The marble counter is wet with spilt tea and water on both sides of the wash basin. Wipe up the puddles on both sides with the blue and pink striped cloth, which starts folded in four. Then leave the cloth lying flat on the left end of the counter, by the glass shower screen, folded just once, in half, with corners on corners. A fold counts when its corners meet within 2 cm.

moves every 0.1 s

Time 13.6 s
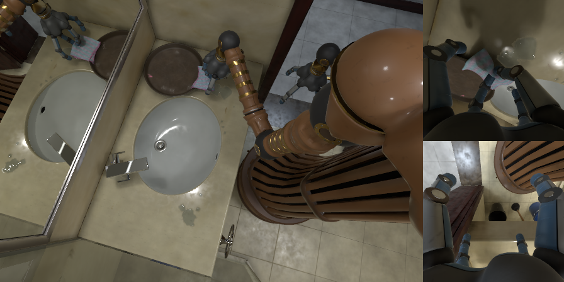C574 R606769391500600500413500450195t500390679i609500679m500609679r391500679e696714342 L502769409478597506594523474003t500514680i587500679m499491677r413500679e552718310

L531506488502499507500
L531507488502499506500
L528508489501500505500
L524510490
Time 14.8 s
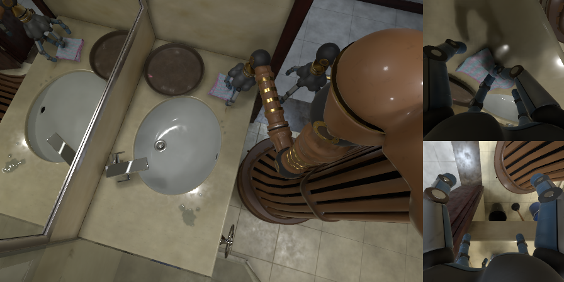C574 R606769392500600500413500450195t500390679i609500679m500609679r391500679e696714342 L525780401470595508592531475003t500514680i587500679m499491677r413500679e569719294

Lt500500499m501494501
Lt500508500
Lm501494501
Lt500508499m500494500
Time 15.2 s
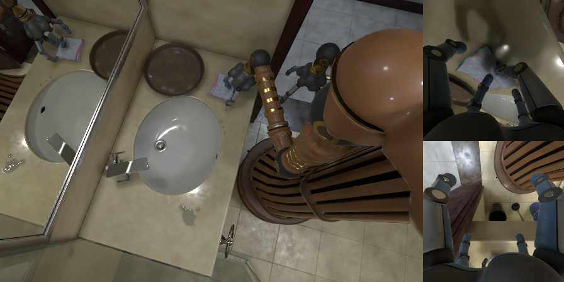C574 R606769392500600500413500450195t500390679i609500679m500609679r391500679e696714342 L525780401470595508592531475015t500521680i587500679m500485678r413500679e569719294

Lt500508499m500494500
Lt500508498m500494500
Lt500509500m500494500
Lm500494500
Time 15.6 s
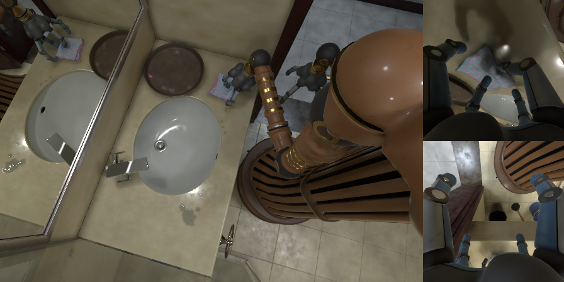C574 R606769392500600500413500450195t500390679i609500679m500609679r391500679e696714342 L525780401470595508592531475031t500530678i587500679m500479678r413500679e569719294

Lm500494500
Lm500494500
Lm500494499
Lm500494499
